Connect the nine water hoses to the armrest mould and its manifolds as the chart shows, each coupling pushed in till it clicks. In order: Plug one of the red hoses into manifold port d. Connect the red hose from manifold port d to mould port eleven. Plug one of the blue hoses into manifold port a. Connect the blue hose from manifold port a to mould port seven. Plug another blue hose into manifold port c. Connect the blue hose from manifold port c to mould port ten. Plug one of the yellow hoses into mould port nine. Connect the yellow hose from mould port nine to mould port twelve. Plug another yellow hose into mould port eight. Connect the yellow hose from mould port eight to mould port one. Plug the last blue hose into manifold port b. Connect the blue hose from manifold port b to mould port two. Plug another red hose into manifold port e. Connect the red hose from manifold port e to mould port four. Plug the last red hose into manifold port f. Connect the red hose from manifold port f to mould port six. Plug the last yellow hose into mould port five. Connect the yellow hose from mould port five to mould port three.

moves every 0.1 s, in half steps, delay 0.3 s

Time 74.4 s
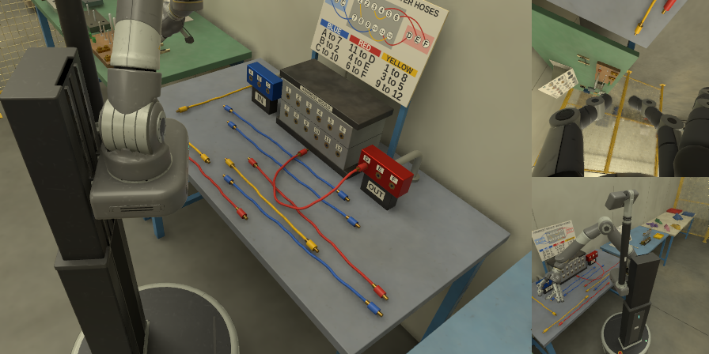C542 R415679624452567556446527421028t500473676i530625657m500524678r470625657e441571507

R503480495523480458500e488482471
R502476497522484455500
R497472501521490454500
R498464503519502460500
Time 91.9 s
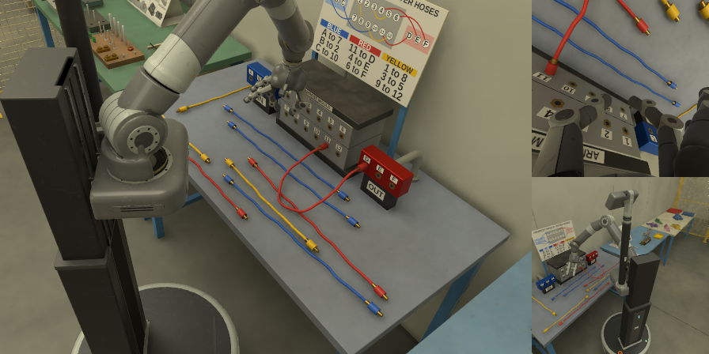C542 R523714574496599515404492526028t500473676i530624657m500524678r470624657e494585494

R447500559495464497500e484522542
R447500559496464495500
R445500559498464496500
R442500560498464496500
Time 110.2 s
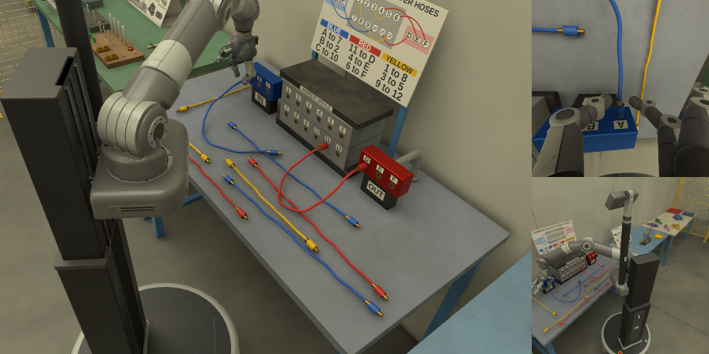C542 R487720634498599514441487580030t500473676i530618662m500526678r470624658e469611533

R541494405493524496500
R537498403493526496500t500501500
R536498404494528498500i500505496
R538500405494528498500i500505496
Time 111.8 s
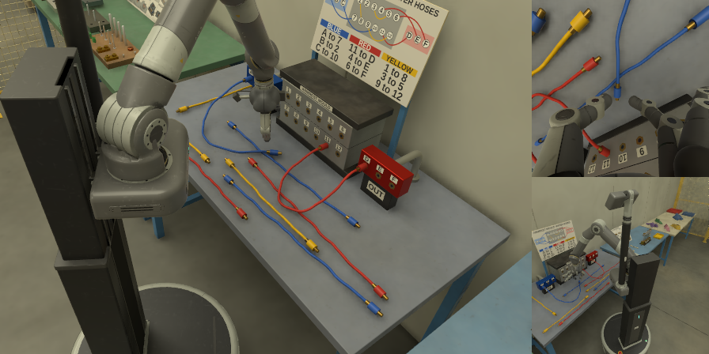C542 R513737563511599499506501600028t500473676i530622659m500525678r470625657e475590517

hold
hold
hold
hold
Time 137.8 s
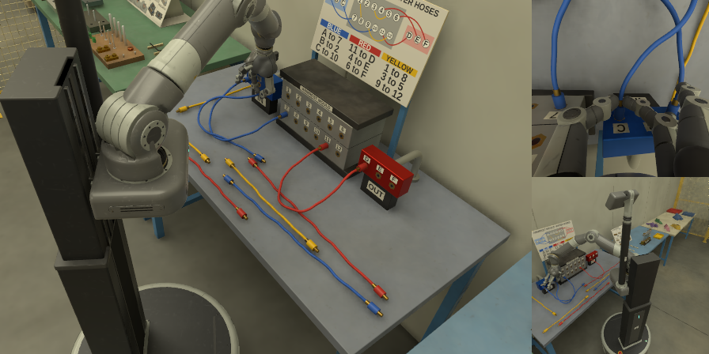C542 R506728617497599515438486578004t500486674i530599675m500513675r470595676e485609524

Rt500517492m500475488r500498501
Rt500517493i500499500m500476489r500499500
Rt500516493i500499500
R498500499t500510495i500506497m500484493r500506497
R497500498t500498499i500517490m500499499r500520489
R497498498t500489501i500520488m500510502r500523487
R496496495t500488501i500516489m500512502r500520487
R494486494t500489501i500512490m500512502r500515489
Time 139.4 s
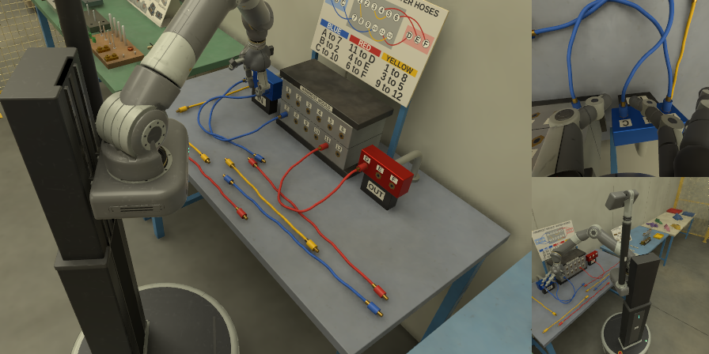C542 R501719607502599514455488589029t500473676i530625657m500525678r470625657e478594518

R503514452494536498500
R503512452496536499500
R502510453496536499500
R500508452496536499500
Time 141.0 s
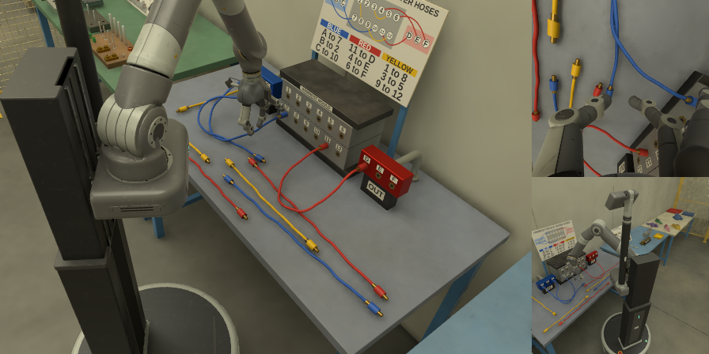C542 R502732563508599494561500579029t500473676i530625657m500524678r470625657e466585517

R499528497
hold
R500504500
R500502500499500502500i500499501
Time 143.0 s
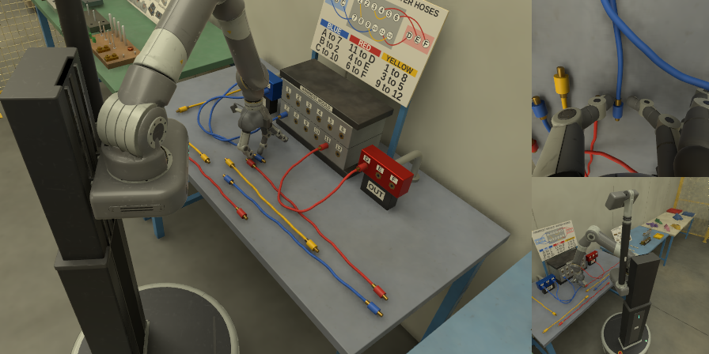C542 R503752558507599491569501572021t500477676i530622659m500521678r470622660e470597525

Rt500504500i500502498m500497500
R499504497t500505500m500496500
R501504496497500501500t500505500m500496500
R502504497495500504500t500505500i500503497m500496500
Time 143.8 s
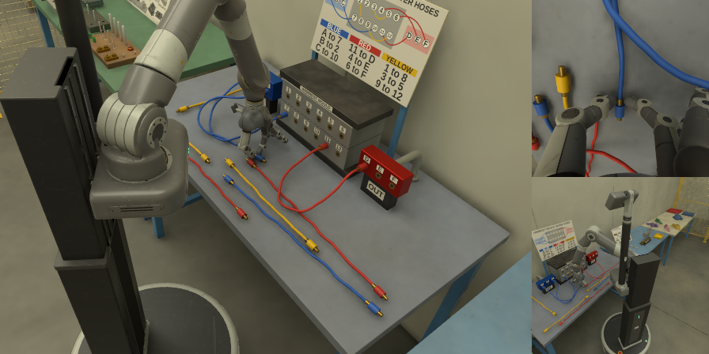C542 R504752558504599488569505572010t500482676i530621660m500516677r470619662e472599525

Rt500515493i500501499m500479490r500502498
Rt500526487i500497503m500464480r500498501
Rt500528485i500493505m500461477r500495504
Ri500492506r500495504
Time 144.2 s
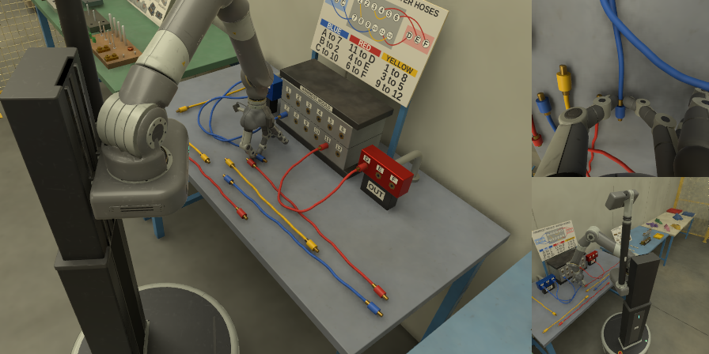C542 R504753558502599486569508572005t500485676i530620661m500514677r470619662e473600525

Ri500492506r500496502
Ri500492505r500497502
Ri500494504
R498502496500500500500i500496502r500494504
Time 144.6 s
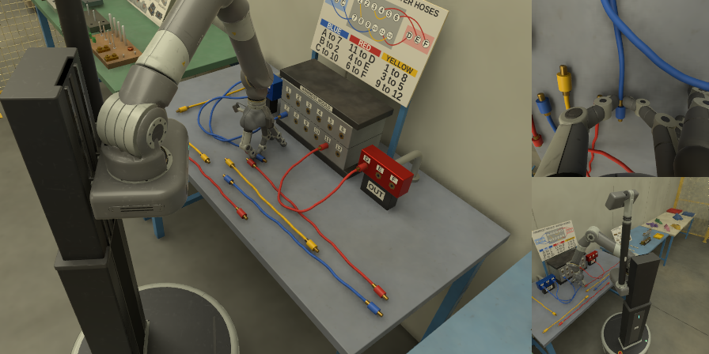C542 R504753558502599486569508572004t500486675i530612667m500513676r470611669e473600525

R497488498505500496500i500494504r500496503
R495468497508498491500
R499442490507492493500i500494503
R505432482502484497500i500497501r500502499
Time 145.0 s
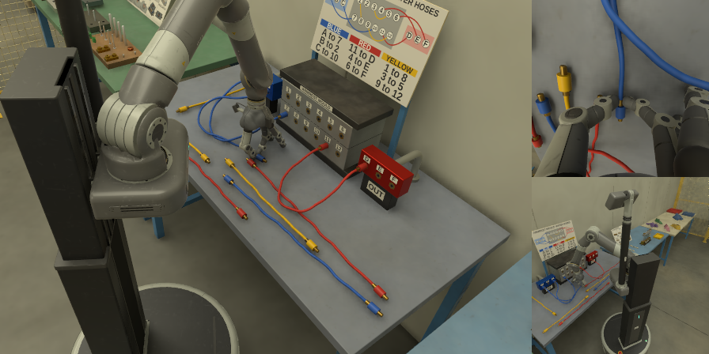C542 R503752558504599488569506572004t500486675i530607670m500513676r470606672e472598525

R512446470500476500500
R513468461500470500500i500496502
R516482458498466499500i500494503
R515488459498464499500
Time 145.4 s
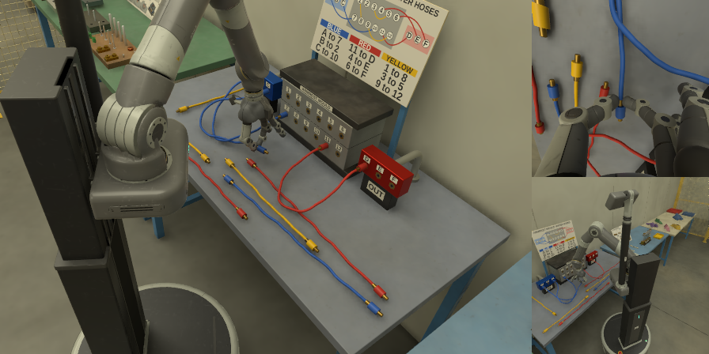C542 R504740554508599493561501579004t500486675i530602673m500513676r470606671e469587517

R515488459500464500500
R515488459500466500500i500497501
R515482462500466500500
R516478468502466501500
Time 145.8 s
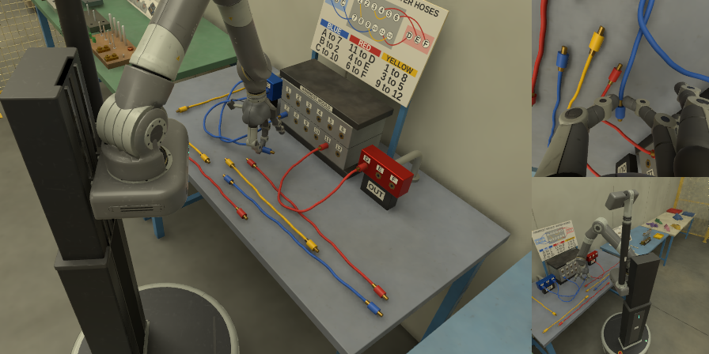C542 R508736545511599495537500593004t500486675i530597676m500513676r470606672e472581509

R516468475503466499500
R519460481504466501500
R519450496504466501500
R528444509506466502500
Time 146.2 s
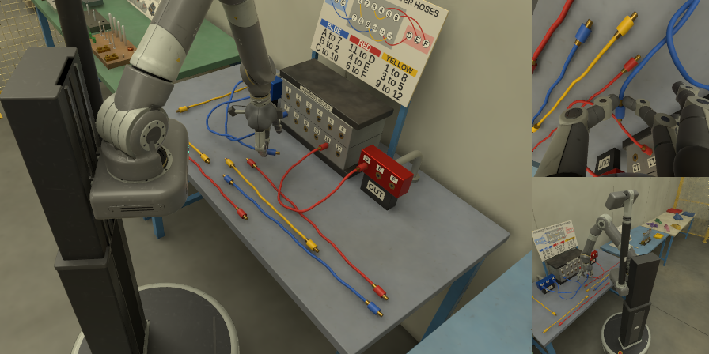C542 R511731538512599500511499599004t500486675i530594676m500513676r470606672e475576500

R541452522506466502500
R553466532505466503500
R562484540505466503500
R565498543506466502500
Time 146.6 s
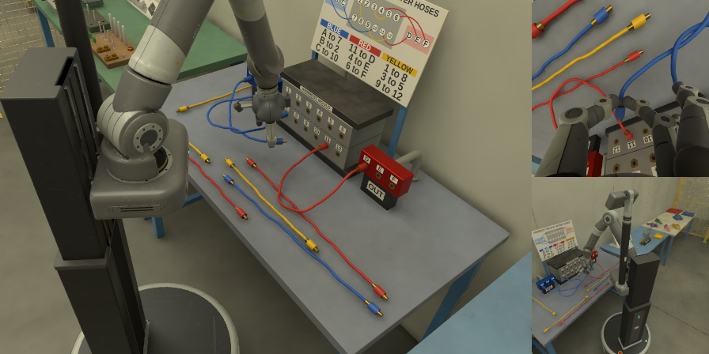C542 R517720540511599507485495599004t500486675i530594676m500513676r470606672e479571487

R555518533508466503500
R540536523508466503500
R526558512506468502500
R518570509506470502500
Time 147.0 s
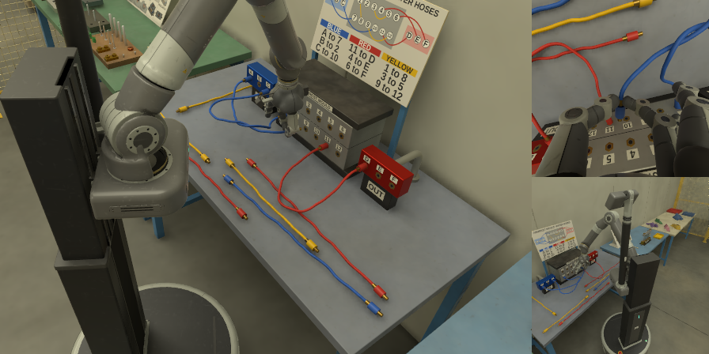C542 R530719549506599513459490591004t500486675i530594676m500513676r470606672e492577484

R523562515504480501500
R534542522503492499500
R528524519
R517514514
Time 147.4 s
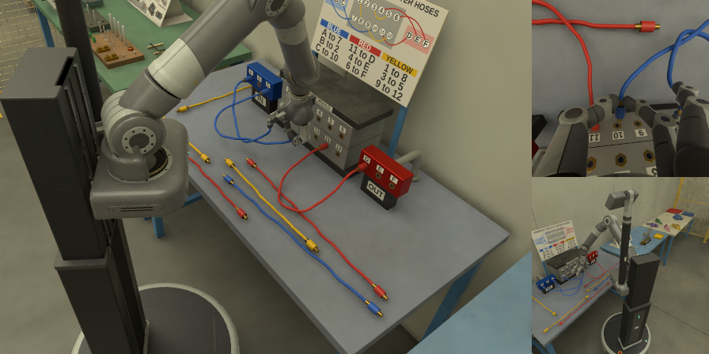C542 R536733552501598517441486580004t500486675i530594676m500513676r470606672e504589484

hold
hold
hold
hold
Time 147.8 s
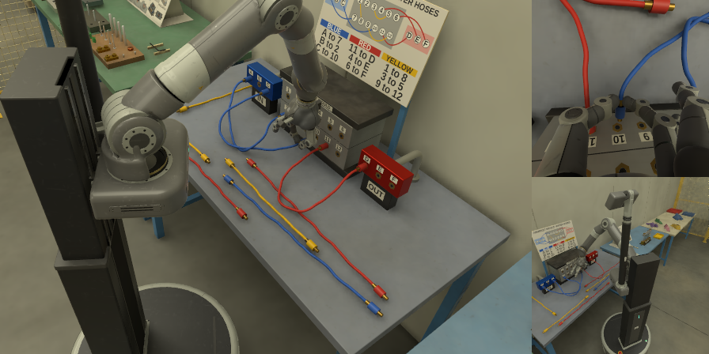C542 R540737555501598518441486579004t500486675i530594676m500513676r470606672e508594486

hold
hold
hold
R500500500500498500500
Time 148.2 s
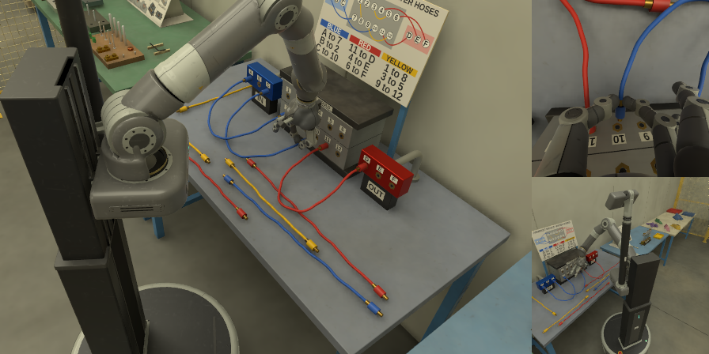C542 R540737555501598518441486579004t500486675i530594676m500513676r470606672e507594486

hold
hold
R504498501500502500500
R509498504
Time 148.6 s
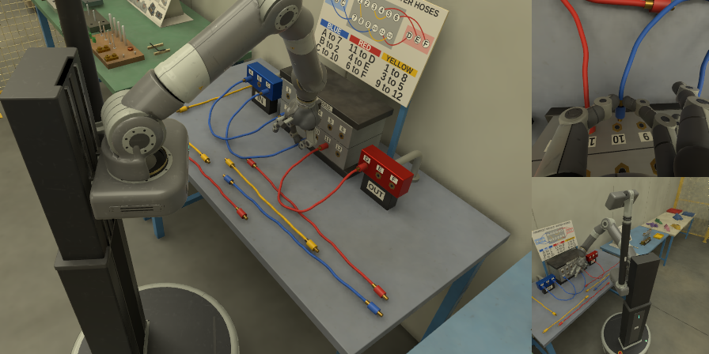C542 R540737555501598518440486579004t500486675i530594676m500513676r470606672e508594486

R511498505500502500500
R510500507500502500500
R508498505500502500500
R509498504500502500500
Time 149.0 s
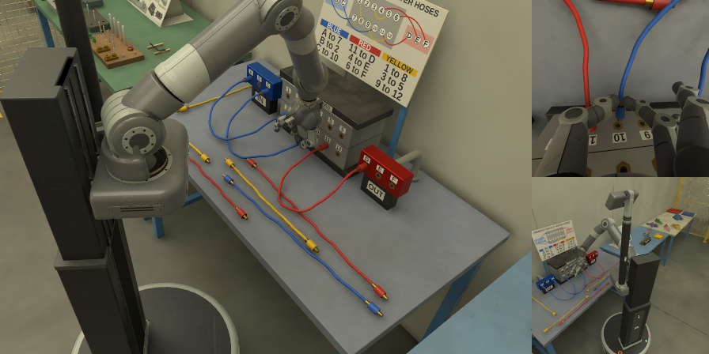C542 R542736556501598518441486580004t500486675i530594676m500513676r470606672e508595486

R511498505500502500500
R511500505
R508500505
R507500507502498497500
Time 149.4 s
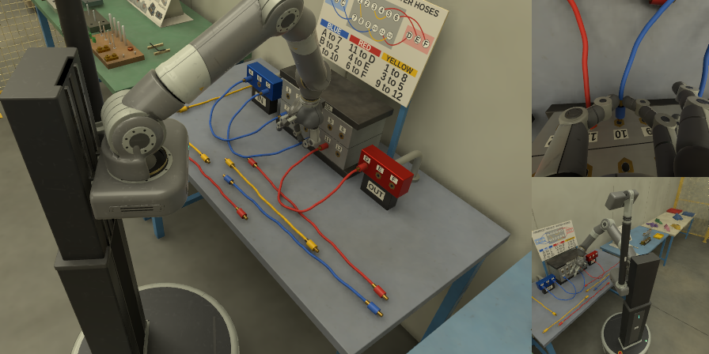C542 R544736557501598518442486581004t500486675i530594676m500513676r470606672e509596487

R507498507504496493500
R507498507507496493500
R509498508507494493500
R512498510505494492500
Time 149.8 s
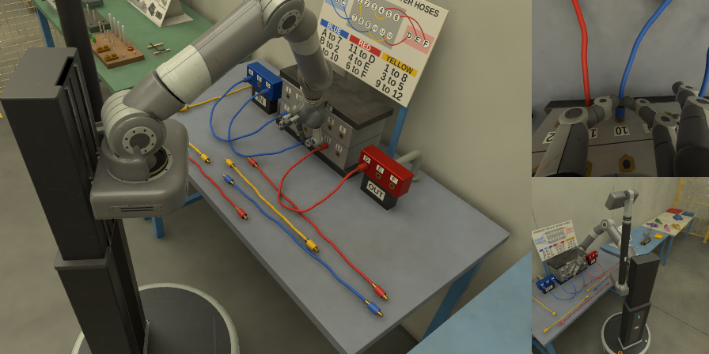C542 R545736558503598519441486580004t500486675i530594676m500513676r470606672e509596487

R512498510
R514496511
R517496514
R521496516
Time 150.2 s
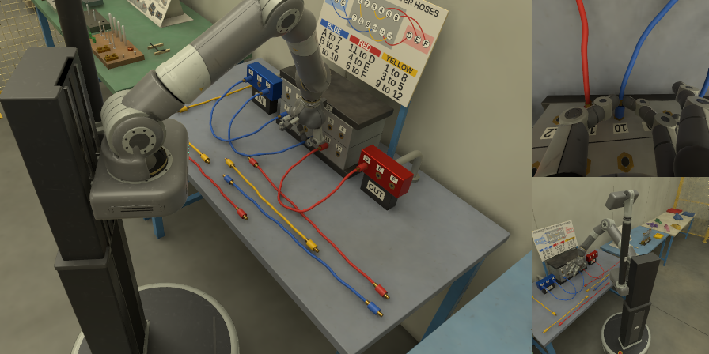C542 R546737559506597522438487578004t500486675i530594676m500513676r470606672e509596487

R523496520
R521498519
R523496520505498496500
R526496522
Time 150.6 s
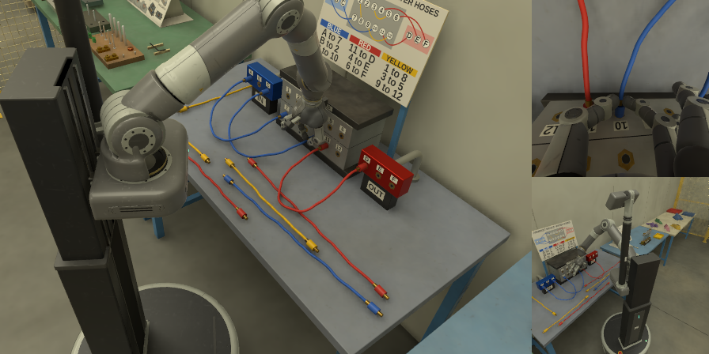C542 R548736560506598521439487578004t500486675i530594676m500513676r470606672e509597487

R503502502500500500500
hold
hold
hold
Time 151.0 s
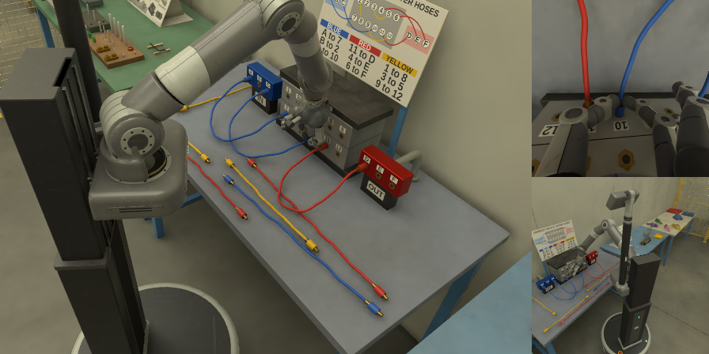C542 R548736560505597522439486578004t500486675i530594676m500513676r470606672e509597487

hold
hold
R502500501
R498502499
R498502499
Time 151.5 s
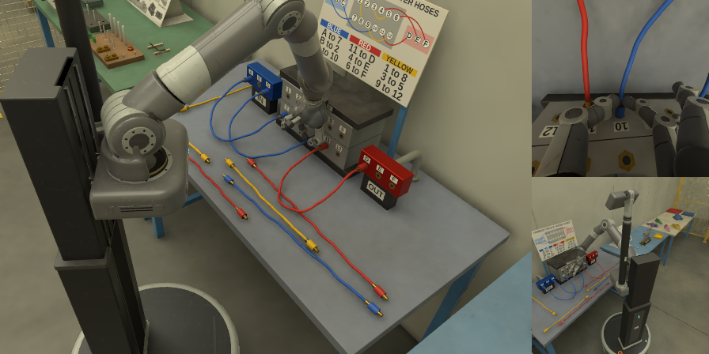C542 R548737559505598521439486578004t500486675i530594676m500513676r470606672e509597487

hold
hold
R497500498t500523488i500503499m500465481r500504498
R497498498t500509495i500515492m500482492r500510493
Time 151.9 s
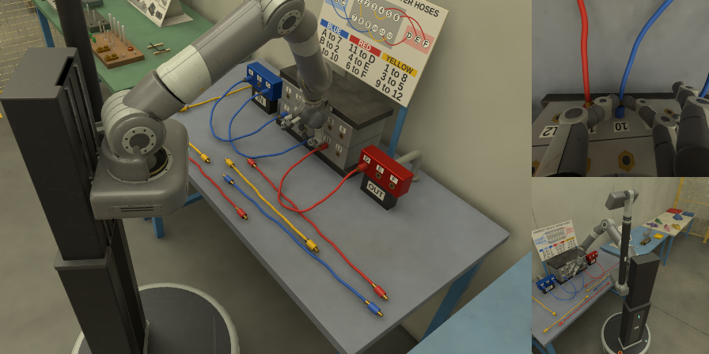C542 R547737559506597522439486578004t500486675i530594676m500513676r470606672e509597487

R497498498t500493499i500524486m500504500r500516488
R495494497t500487500i500521486m500512501
R493486493t500487501i500515489m500514502r500509492
R489476491498498499500i500506495m500510502r500505496
R475456486497488501500t500496501i500508493m500503501r500505496
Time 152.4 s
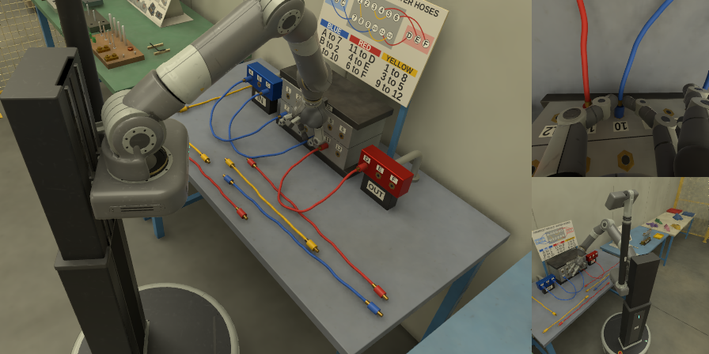C542 R547736559506597522439486578012t500481675i530617664m500516676r470619662e509596486

R460440481497476501500i500504496
R452438478496468499500t500501500
R447448479496464499500i500501499
R443460485496464499500
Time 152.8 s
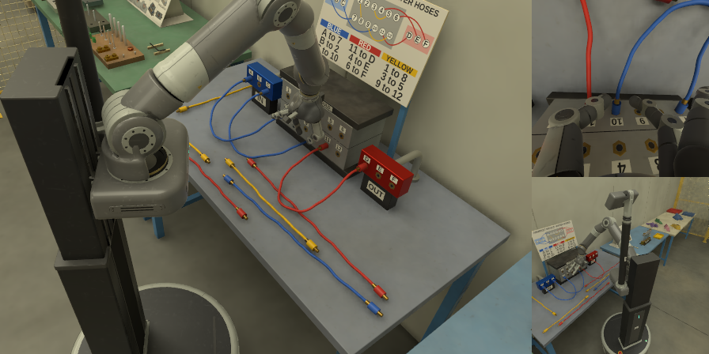C542 R541727556504598521432487572030t500472676i530624658m500525678r470624658e505589481

R443468485496464499500
R443474485497464498500
R443480485497464498500
R442488486497464498500
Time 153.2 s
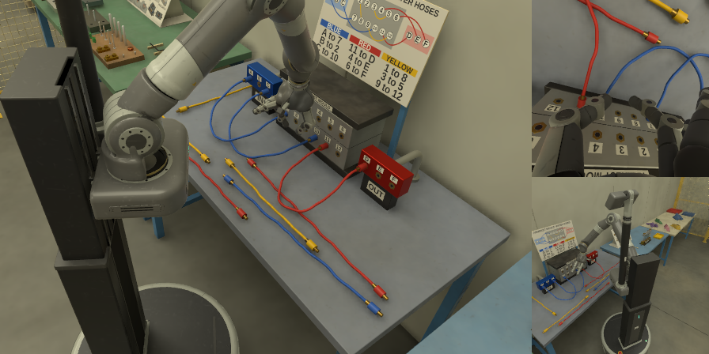C542 R529718552500598518414491551029t500473676i530625657m500525678r470623658e500581475

R444496487497464498500
R443500485497464498500
R443500485497464498500
R443504485497464498500
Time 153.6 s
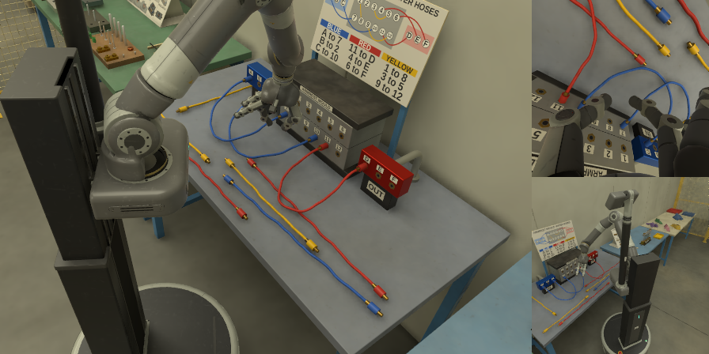C542 R516715549498599516403494525029t500473676i530625657m500525678r470623658e495576472

R443512485497464498500
R447524487498464496500
R448534488498466496500
R451542487499466497500
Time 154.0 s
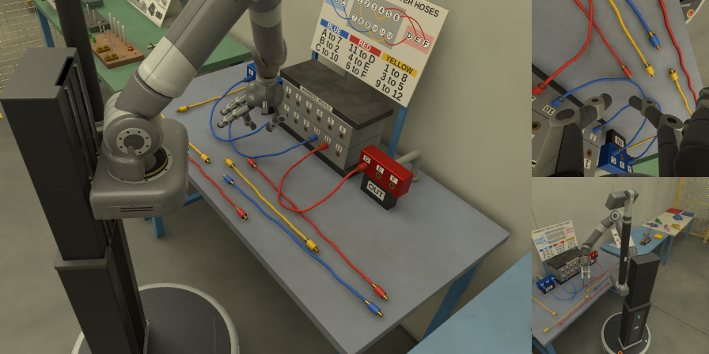C542 R504716545496599513400497498029t500473676i530625657m500525678r470623658e493574472

R453550488499464497500
R451558487499464497500
R453564488501468496500
R463564490501476496500
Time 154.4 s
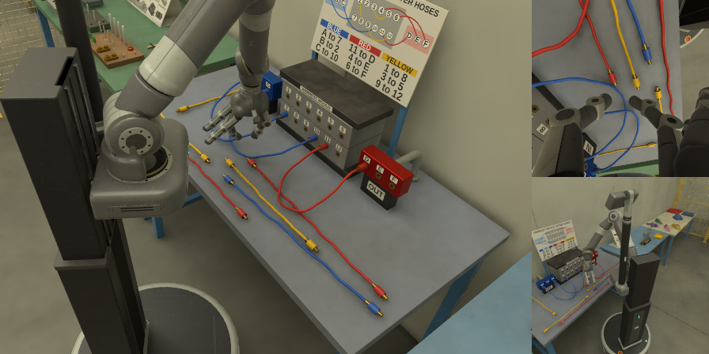C542 R493725543496599511404499471029t500473676i530625657m500525678r470623658e494576477

R478558493499486497500
R492544497500494500500
R498526499
R499512497
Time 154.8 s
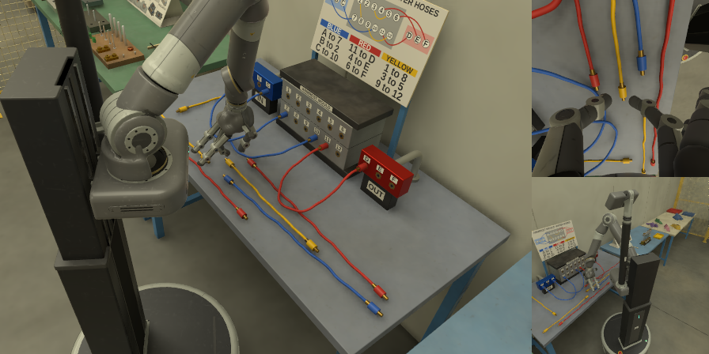C542 R485739541496599510412502453029t500473676i530625657m500525678r470623658e493582490

hold
hold
hold
hold
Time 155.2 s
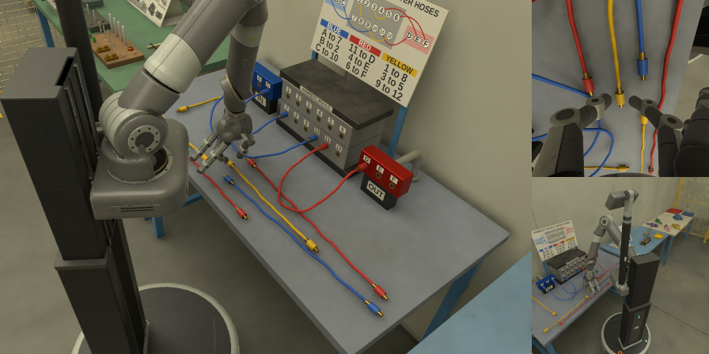C542 R485743540496599510412501452029t500473676i530625657m500525678r470623658e493584493

hold
R503498499
hold
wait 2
R500510500
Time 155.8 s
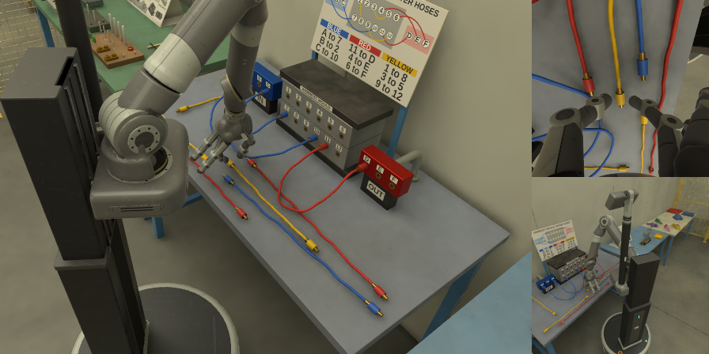C542 R485743540496599510412501453029t500473676i530625657m500525678r470623658e493584493

R502520501
R502528501
R502534501
R500530500
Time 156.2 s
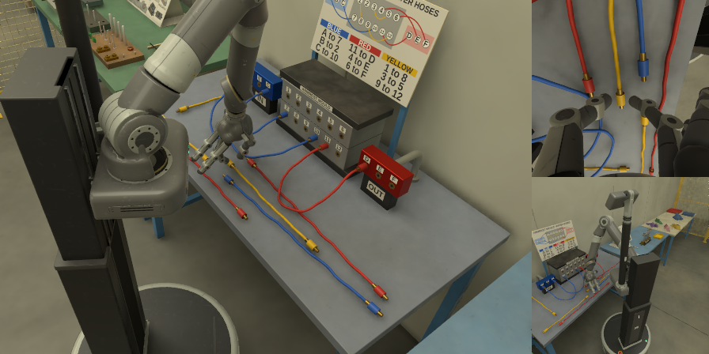C542 R485745540496599510412501453029t500473676i530625657m500525678r470623658e494585495

R500524500
R500516500
R500510500
hold
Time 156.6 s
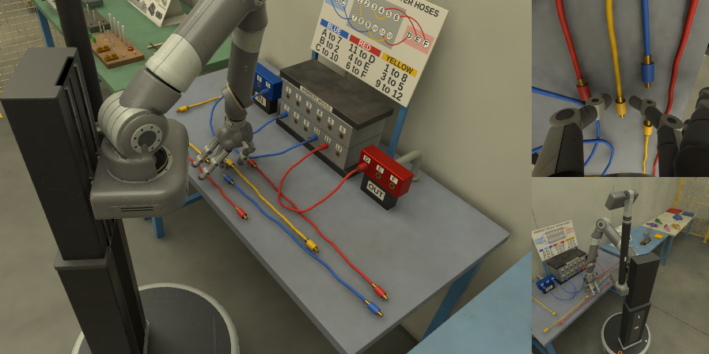C542 R486752541496599510412501453029t500473676i530625657m500525678r470623658e493589501

hold
R500504500501500498500t500506500m500495500
R500506500502500497500
R500506500502500494500
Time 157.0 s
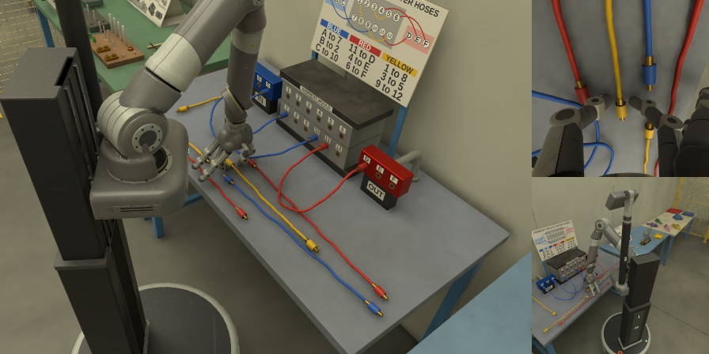C542 R485752541496599510412501453029t500473676i530625657m500525678r470623658e492590502

R500508500503500492500t500506500m500496501
R502508501504500493500t500506500m500496501
R503508502504500493500t500506500
R507508504t500506500m500497501
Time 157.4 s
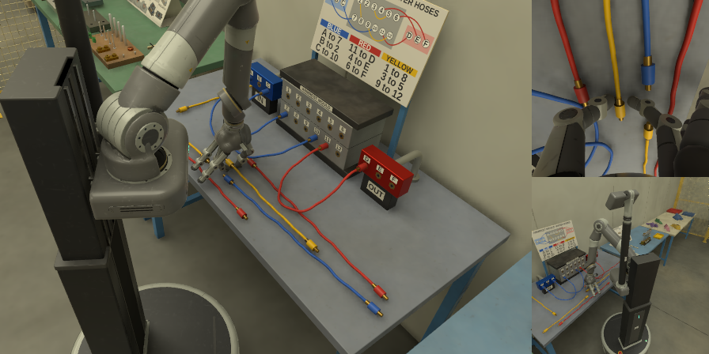C542 R485752540499599512412505453019t500479676i530625657m500521677r470623658e483588509

R507506504501500496500t500506500
Rt500505498i500499501m500495499r500501499
Rt500514493i500495504m500480492r500498502
Rt500522487i500493506m500466482r500494505
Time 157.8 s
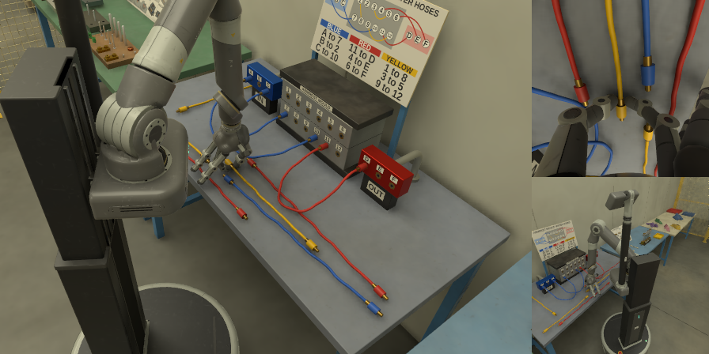C542 R485753540502599514412508453009t500485676i530625657m500517677r470623658e473587515

R502506501t500526485i500493506m500463479r500492507
Ri500492506m500464480r500491507
Rt500525487i500492506r500493505
R498504499i500492506r500495504
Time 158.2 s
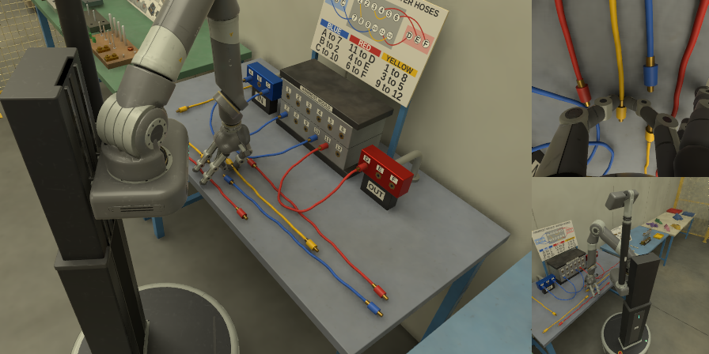C542 R485753541503599514412509453004t500487675i530619662m500515675r470617664e471587516

R495502497497500505500i500492505r500496503
R497494498496500507500
R504486501498500506500i500493504
R503482502498500506500t500523488i500492505m500467483
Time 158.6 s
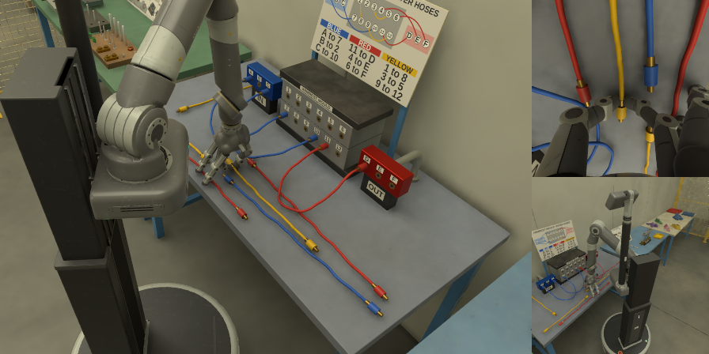C542 R485753540502599513412507452004t500487675i530611668m500514675r470610669e475587514

R502482501498500506500t500518491i500492505m500474488r500498501
R501466506498502506500t500513494i500491504m500482493r500497502
R497434512498506503500t500511495i500496502m500485494
R491412525499512502500t500513494m500483493
